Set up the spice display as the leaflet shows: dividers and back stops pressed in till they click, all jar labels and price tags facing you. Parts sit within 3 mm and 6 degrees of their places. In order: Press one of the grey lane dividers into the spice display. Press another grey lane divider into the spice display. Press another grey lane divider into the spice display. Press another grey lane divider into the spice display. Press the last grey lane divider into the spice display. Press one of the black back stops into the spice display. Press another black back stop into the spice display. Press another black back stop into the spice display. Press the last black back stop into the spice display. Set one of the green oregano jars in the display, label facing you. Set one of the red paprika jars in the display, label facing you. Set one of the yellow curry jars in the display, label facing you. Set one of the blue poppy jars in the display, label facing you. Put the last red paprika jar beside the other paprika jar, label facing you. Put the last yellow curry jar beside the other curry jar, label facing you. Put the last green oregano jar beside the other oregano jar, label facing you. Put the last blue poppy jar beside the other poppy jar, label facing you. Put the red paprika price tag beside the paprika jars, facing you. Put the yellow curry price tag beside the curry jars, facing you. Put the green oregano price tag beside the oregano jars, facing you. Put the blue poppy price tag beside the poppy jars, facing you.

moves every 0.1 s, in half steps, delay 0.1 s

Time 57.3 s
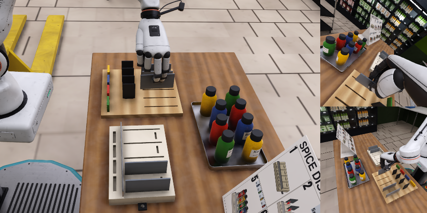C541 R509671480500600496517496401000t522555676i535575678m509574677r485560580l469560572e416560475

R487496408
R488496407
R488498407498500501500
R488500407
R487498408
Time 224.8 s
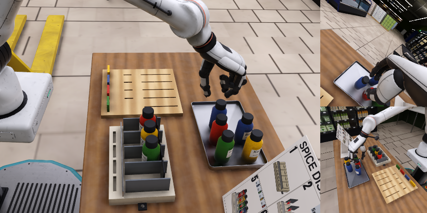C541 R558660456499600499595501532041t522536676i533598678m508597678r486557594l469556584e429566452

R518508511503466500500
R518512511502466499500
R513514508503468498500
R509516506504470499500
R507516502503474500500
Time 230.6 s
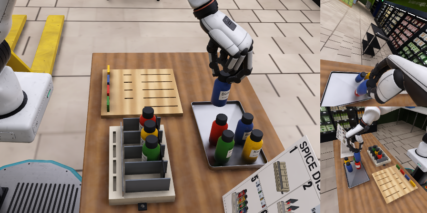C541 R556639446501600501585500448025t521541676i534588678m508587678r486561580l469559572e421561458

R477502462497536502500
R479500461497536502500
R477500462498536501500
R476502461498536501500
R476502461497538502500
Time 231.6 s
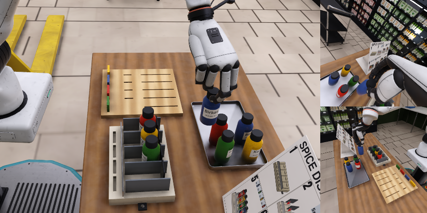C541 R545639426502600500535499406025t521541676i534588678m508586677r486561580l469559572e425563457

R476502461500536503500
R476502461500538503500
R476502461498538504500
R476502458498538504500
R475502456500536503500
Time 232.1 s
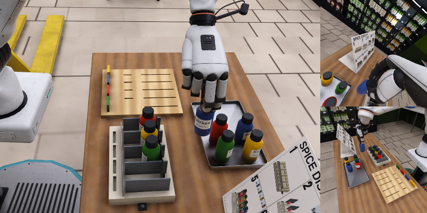C541 R540640415501600498501498400025t521541676i534588678m508586677r486561580l469559572e430567455

R474504457501536502500
R475502459500538503500
R473502460500538503500
R472504461500536503500
R469504461500536503500
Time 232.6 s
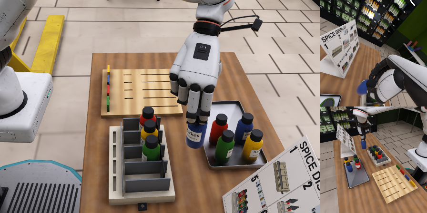C541 R532641403501600498464499407025t521541676i534588678m508586677r486561580l469559572e436571451

R464502464501536502500
R460502465501538502500
R455504469500538503500
R452504476500536503500
R451502484501534502500
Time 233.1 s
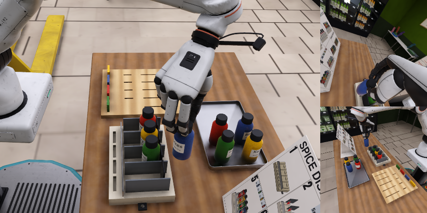C541 R521642395500600498434499425025t521541676i534588678m508586677r486561580l469559572e438573446

R452500488501532502500
R453502490500530503500
R454504494500526503500
R455508496502522503500
R458514496502518503500
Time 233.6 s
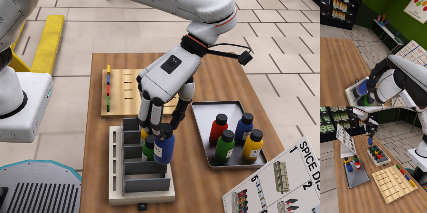C541 R510643393500600498419499442025t521541676i534588678m508586677r486561580l469559572e435571444

R465522496501512502500
R475526496
R487528499501502502500
R496524501
R498520501
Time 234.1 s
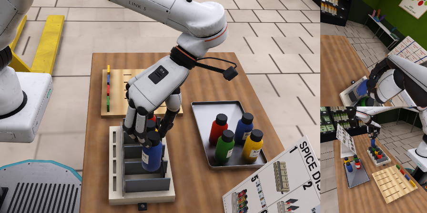C541 R506650392499600499415498447025t521541676i534588678m508586677r486561580l469559572e433570443

R497512500
hold
hold
hold
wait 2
R498502504499504498500
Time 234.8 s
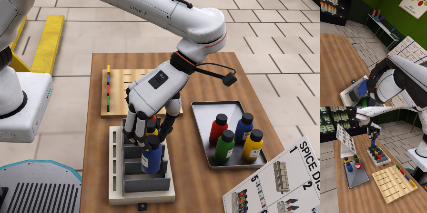C541 R505652392498600499415498447025t521541676i534588678m508586677r486561580l469559572e434571443

R498506504500508497500
R498512504500508497500t501525493i497485495
R498516501499506498500
R498520501
R501524502
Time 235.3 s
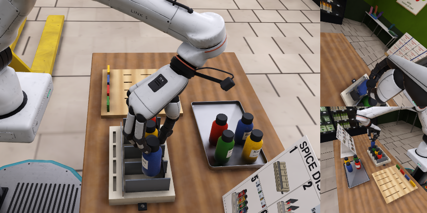C541 R506656393500600498412499452025t521541676i533588678m508586677r486561580l469559572e435572442

R500526500
R500526500
R500522500
R501520502
R500516500
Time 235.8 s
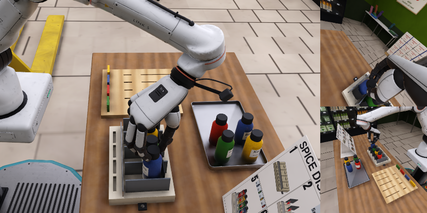C541 R506663393500600498413499452025t521541676i533588678m508586677r486561580l469559572e437573442

R498516501
R498514501
R498510501
R497508500
R497504500
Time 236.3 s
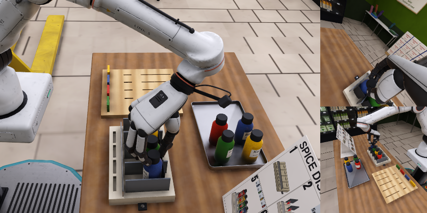C541 R507667393500600498413499451025t521541676i533588678m508586677r486561580l469559572e438574442

hold
R498498501
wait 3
R499498498
R499500498
hold
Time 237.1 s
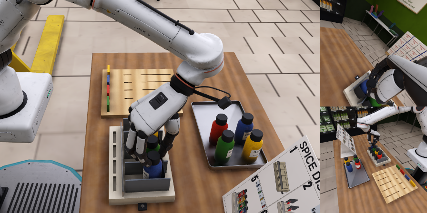C541 R507668393500600498413499451025t521541676i533588678m508586677r486561580l469559572e438574442

hold
R498500501t501519495i498489497m500492497
Rt500507499i499496499m500497499
Rt500499500i500501500m500501500
Rt500499500i500501500m500501500
Rt500499500i500502500m500502500
Rt500498500i500502500m500502500
Rt500495500i500506500m500508500r500499502l500499502
Ri500507500m500509500r500500505l500500504
Rt501498500i500505500r500497508l500499505
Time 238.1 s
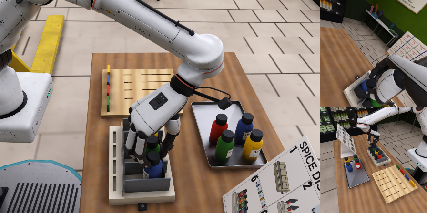C541 R507668393500600498413499451040t521534677i533595678m508595678r486561582l469559574e438574442

Rt501501500m501502500r500499504l501497508
Rr500496506
Rt500501500r500497505l500499503
Rl500500503
Rr500500503l501500502
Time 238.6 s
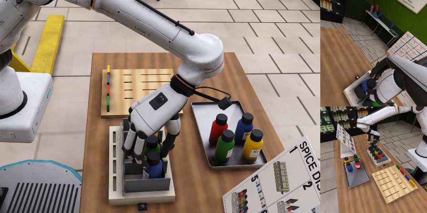C541 R507668393500600498413499451041t521535677i533597678m509597678r486556591l469556582e438574442

hold
R498496501r500501502l501499501
R498488501
R498478501
R497468500500496500500
R498464501500490500500
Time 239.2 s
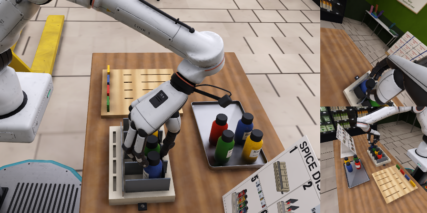C541 R507665393500600498413499451041t521535677i533597678m509597678r486557594l470555585e437573442

R504466505500484500500
R509470508500480500500
R515478517500474500500
R521486522500472500500
R529492529500468500500
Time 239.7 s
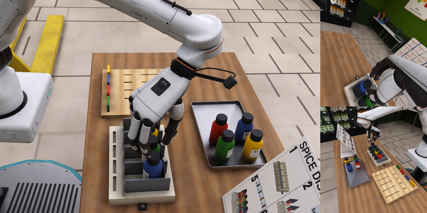C541 R510658395500600499424500435041t521535677i533597678m509597678r486557594l470555585e434570446

R531498529500466500500
R531500532500464500500
R533498531500464497500
R533498531500464497500
R533500531500464500500
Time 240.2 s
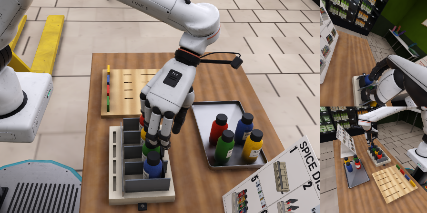C541 R520657404500600499452499412041t521535677i533597678m509597678r486557594l470555585e432568451

R533500531499464498500
R533500531500464497500
R533500531500464497500
R533500531502466499500
R533500531502464499500
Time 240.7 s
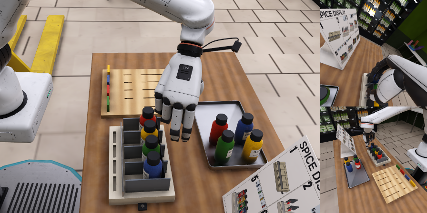C541 R529658412500600499481499402041t521535677i533597678m509597678r486557594l470555585e430567454

R533500528500464497500
R533498531500464497500
R531498532500464497500
R531500529500466497500
R533500531502464499500
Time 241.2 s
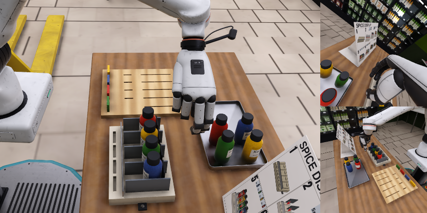C541 R538658420500600499515499401041t521535677i533597678m509597678r486557594l470555585e429565456

R535500531502464499500
R531498529500466497500
R533500531500464497500
R533500531500464497500
R531500529502464499500
